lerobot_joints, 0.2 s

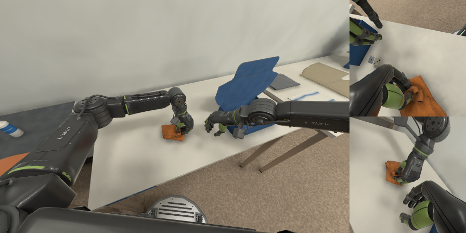R joints 113 54 -128 122 -100 31 -161, 421 -141 907, 0 1 -100, 60 80 1, 19, tips 15 30 125, 21 64 125, 4 64 125, -12 64 121, -27 66 110. L joints 77 17 -88 84 84 -73 -27, 460 10 833, 2 38 -93, 5 92 38, 0, tips 16 -41 123, 21 -58 125, 4 -56 124, -12 -53 122, -28 -55 110. Torso joints 388. Base. Head 5 48. Camera 102 6 1355, 66 6 -75, 9 -100 0
{"right_j1.pos": 113.3, "right_j2.pos": 54.0, "right_j3.pos": -127.5, "right_j4.pos": 122.2, "right_j5.pos": -99.9, "right_j6.pos": 31.1, "right_j7.pos": -161.4, "right_grip.pos": 20, "right_thumb_x.pos": 15.3, "right_thumb_y.pos": 29.5, "right_thumb_z.pos": 124.6, "right_index_x.pos": 21.1, "right_index_y.pos": 64.0, "right_index_z.pos": 125.2, "right_middle_x.pos": 3.8, "right_middle_y.pos": 63.7, "right_middle_z.pos": 125.0, "right_ring_x.pos": -12.3, "right_ring_y.pos": 63.9, "right_ring_z.pos": 121.0, "right_little_x.pos": -27.2, "right_little_y.pos": 66.4, "right_little_z.pos": 109.6, "left_j1.pos": 76.8, "left_j2.pos": 17.3, "left_j3.pos": -88.3, "left_j4.pos": 83.8, "left_j5.pos": 84.3, "left_j6.pos": -73.2, "left_j7.pos": -27.4, "left_grip.pos": 0, "left_thumb_x.pos": 15.6, "left_thumb_y.pos": -41.3, "left_thumb_z.pos": 122.7, "left_index_x.pos": 21.4, "left_index_y.pos": -57.6, "left_index_z.pos": 125.0, "left_middle_x.pos": 3.9, "left_middle_y.pos": -55.7, "left_middle_z.pos": 124.4, "left_ring_x.pos": -12.5, "left_ring_y.pos": -52.6, "left_ring_z.pos": 121.5, "left_little_x.pos": -28.0, "left_little_y.pos": -55.0, "left_little_z.pos": 109.6, "t1.pos": 388.3, "forward.pos": 0.0, "left.pos": 0.0, "turn_left.pos": 0.0, "pan.pos": 5.1, "tilt.pos": 48.1}

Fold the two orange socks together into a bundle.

{"right_j1.pos": 113.3, "right_j2.pos": 54.0, "right_j3.pos": -127.5, "right_j4.pos": 122.2, "right_j5.pos": -99.9, "right_j6.pos": 31.1, "right_j7.pos": -161.4, "right_grip.pos": 21, "right_thumb_x.pos": 15.5, "right_thumb_y.pos": 29.5, "right_thumb_z.pos": 124.6, "right_index_x.pos": 21.1, "right_index_y.pos": 64.2, "right_index_z.pos": 125.3, "right_middle_x.pos": 3.9, "right_middle_y.pos": 63.6, "right_middle_z.pos": 125.9, "right_ring_x.pos": -12.3, "right_ring_y.pos": 63.8, "right_ring_z.pos": 121.0, "right_little_x.pos": -27.1, "right_little_y.pos": 66.3, "right_little_z.pos": 109.6, "left_j1.pos": 77.1, "left_j2.pos": 17.0, "left_j3.pos": -87.9, "left_j4.pos": 83.8, "left_j5.pos": 84.6, "left_j6.pos": -73.5, "left_j7.pos": -27.2, "left_grip.pos": 15, "left_thumb_x.pos": 15.1, "left_thumb_y.pos": -30.7, "left_thumb_z.pos": 124.2, "left_index_x.pos": 21.3, "left_index_y.pos": -63.7, "left_index_z.pos": 125.5, "left_middle_x.pos": 3.9, "left_middle_y.pos": -64.3, "left_middle_z.pos": 125.3, "left_ring_x.pos": -12.5, "left_ring_y.pos": -62.9, "left_ring_z.pos": 121.5, "left_little_x.pos": -28.0, "left_little_y.pos": -64.8, "left_little_z.pos": 109.6, "t1.pos": 388.3, "forward.pos": 0.0, "left.pos": 0.1, "turn_left.pos": 0.0, "pan.pos": 5.1, "tilt.pos": 48.1}
